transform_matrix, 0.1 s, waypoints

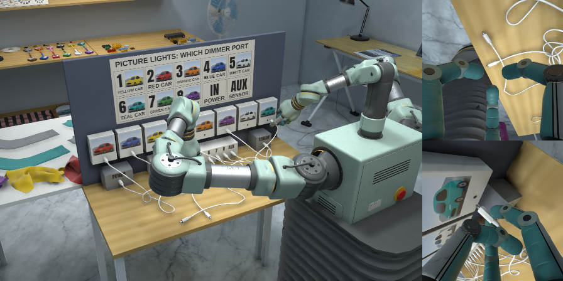R 636 -174 130, 64 16 -75, -77 13 -62, 18, tips 0 29 102, 6 1 145, -16 6 151. L 391 397 170, 0 1 -100, 99 11 0, 28, tips 0 22 132, 19 -11 133, -18 -11 133. Base. Camera -650 927 924, 76 -46 -47, -51 -86 0
right matrix: -0.001 -0.771 0.637 0.636 -0.979 0.132 0.158 -0.174 -0.206 -0.623 -0.755 0.130; gripper: 0.018; thumb: 0.000 0.029 0.102; index: 0.006 0.001 0.145; middle: -0.016 0.006 0.151
left matrix: -0.106 0.994 0.001 0.391 0.994 0.106 0.006 0.397 0.006 0.001 -1.000 0.170; gripper: 0.028; thumb: 0.000 0.022 0.132; index: 0.019 -0.011 0.133; middle: -0.018 -0.011 0.133
base: 0.000 0.000 0.000

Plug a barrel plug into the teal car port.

right matrix: -0.005 -0.784 0.621 0.641 -0.979 0.129 0.155 -0.174 -0.202 -0.608 -0.768 0.128; gripper: 0.004; thumb: 0.000 0.028 0.101; index: 0.000 0.002 0.143; middle: -0.007 0.004 0.148
left matrix: -0.106 0.994 0.000 0.391 0.994 0.106 0.002 0.397 0.002 0.001 -1.000 0.169; gripper: 0.029; index: 0.019 -0.010 0.132; middle: -0.019 -0.011 0.133
base: 0.000 -0.001 0.000
